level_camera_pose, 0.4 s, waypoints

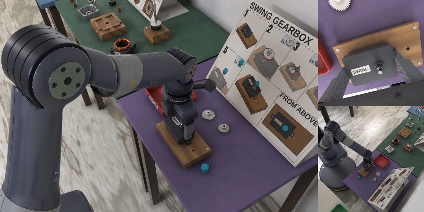R 14 680 527, 0 100 1, 49 1 -87, 81. Camera 1564, -5 75 66, 100 7 0
R504670382500600501549501413081

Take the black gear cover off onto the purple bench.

R503668382500600500549501413071
